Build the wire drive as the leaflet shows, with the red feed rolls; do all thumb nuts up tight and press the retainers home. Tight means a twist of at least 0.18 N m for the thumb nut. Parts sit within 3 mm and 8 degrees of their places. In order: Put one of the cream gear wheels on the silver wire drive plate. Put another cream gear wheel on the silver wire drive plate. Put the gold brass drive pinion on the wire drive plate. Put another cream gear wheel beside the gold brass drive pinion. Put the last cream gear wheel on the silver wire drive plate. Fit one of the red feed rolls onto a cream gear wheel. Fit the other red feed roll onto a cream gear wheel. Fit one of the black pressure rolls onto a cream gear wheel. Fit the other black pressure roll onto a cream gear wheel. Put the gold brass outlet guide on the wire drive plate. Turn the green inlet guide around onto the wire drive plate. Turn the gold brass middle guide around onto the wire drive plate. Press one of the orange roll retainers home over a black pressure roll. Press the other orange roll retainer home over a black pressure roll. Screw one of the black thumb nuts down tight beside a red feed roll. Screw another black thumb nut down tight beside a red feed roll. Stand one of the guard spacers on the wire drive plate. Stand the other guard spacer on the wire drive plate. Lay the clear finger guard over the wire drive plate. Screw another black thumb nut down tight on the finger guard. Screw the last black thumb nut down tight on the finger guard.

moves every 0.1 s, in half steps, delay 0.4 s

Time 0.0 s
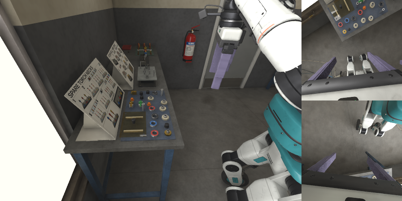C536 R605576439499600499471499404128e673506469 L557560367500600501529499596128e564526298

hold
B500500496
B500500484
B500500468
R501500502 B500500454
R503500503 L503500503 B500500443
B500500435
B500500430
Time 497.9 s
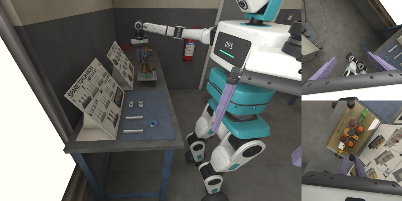C536 R477603530498600500407498463022e551546520 L548559294499600500416499555128e608524259

R500502500500606500500
R500502500500604500500
R500502500500604500500
R500502500500604500500
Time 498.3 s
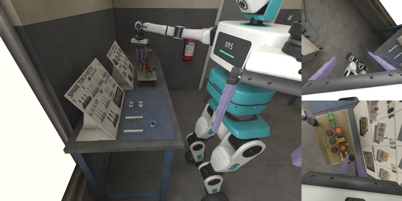C536 R477603530499600501408498539022e551546520 L548559294499600500416499555128e608524259

R500502500500604500500
R500502500500604500500
R500502500500604500500
R500502500500604500500
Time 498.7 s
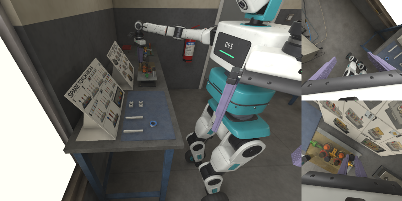C536 R477603530500600502463498593022e551547520 L548559294499600500416499555128e608524259

R500500500500604500500
R498502501500604500500
R498502501500604500500
R498502501500606500500
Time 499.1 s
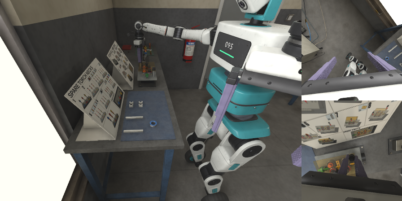C536 R477603530501600501539498592022e551547519 L548559294499600500416499555128e608524259

R498502501500606500500
R498502501500604500500
R498502501500604500500
R498502501500604500500
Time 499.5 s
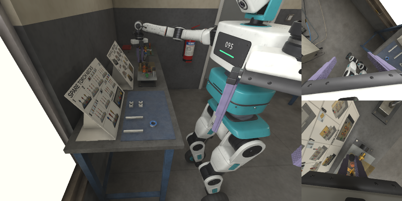C536 R477603530502600500593498537022e550548519 L548559294499600500416499555128e608524259

R498502501500602500500
R498502501500590500500
R500502500500574500500
R500502500500556500500
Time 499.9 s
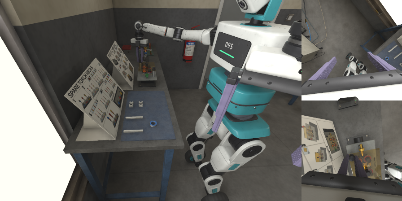C536 R477603530501600499592499460022e550549519 L548559294499600500416499555128e608524259

R500502500500538500500
R500502500500518500500
R500502500500506500500
hold
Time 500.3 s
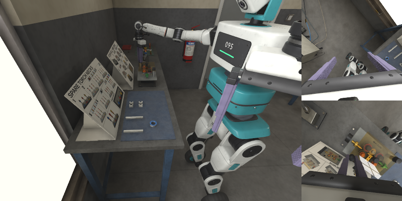C536 R477603530500600499547499412022e550550519 L548559294499600500416499555128e608524259

hold
hold
R500502500500500500515
R500502500500500500507
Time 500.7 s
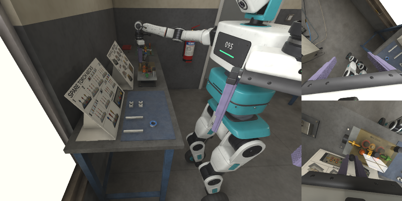C536 R477603530500600499531499405022e550550519 L548559294499600500416499555128e608524259

hold
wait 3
R500498500500496500500
R500498500500484500500
R500500500500468500500
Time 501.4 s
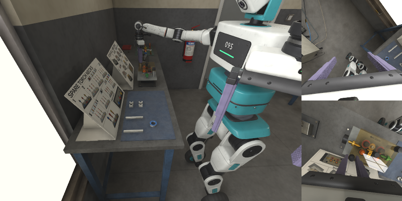C536 R477603530500600498530499405029e550550519 L548559294499600500416499555128e608524259

R500500500500446500500
R500500500500428500500
R500500500500412500500
R498500501500402500500
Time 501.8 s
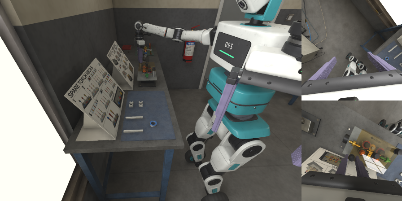C536 R477603530500600499538498408029e550550519 L548559294499600500416499555128e608524259

R498500501500398500500
R500500500500396500500
R500500500501396502500
R500500500501396502500
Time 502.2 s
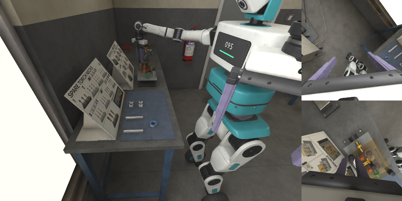C536 R477603530501600499583498444029e550549519 L548559294499600500416499555128e608524259

R500500500500396500500
R500498500499396498500
R500500500500396500500
R500500500500396500500
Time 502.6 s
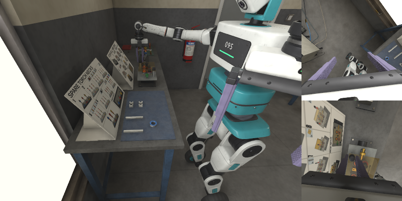C536 R477603530501600500598499518029e550549519 L548559294499600500416499555128e608524259

R501500502500396500500
R500500500500396500500
R500500500500396500500
R499500498500396500500
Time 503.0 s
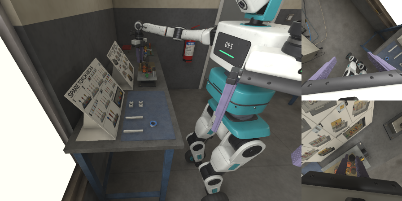C536 R477603530501600501557498582029e550548519 L548559294499600500416499555128e608524259

R500500500500396500500
R500500500500396500500
R500500500500396500500
R500500500499396498500
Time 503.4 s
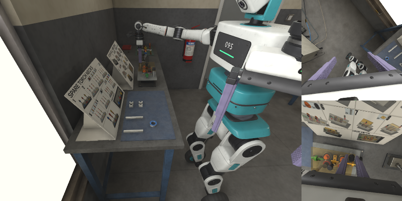C536 R477603530500600502482498598029e551547519 L548559294499600500416499555128e608524259

R500500500499396498500
R499500498500396500500
R500500500500396500500
R500498500500396500500
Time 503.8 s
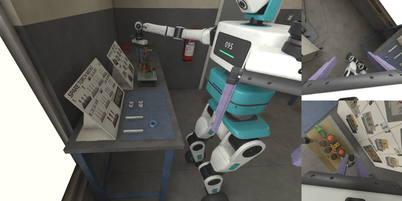C536 R477603530499600501418498557029e551547520 L548559294499600500416499555128e608524259

R500498500500396500500
R500500500500398500500
R502500499500410500500
R500500500500426500500
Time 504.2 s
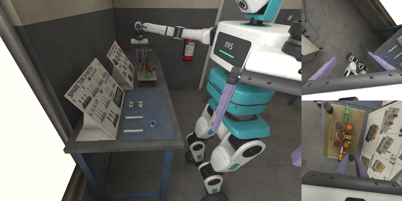C536 R477603530499600500402499482029e551547519 L548559294499600500416499555128e608524259

R500500500500444500500
R500500500500462500500
R500500500500480500500
hold
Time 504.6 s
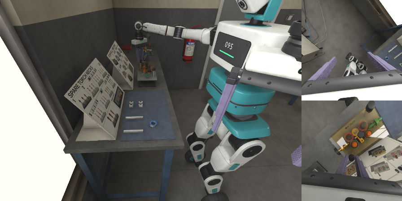C536 R477603530499600499437499422029e551546520 L548559294499600500416499555128e608524259

hold
R500500500500502500492
hold
hold
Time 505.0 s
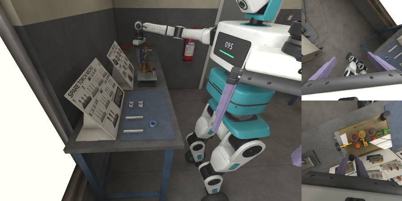C536 R477603530499600499458498409029e551546520 L548559294499600500416499555128e608524259

hold
hold
R500500500500500500492
hold
hold
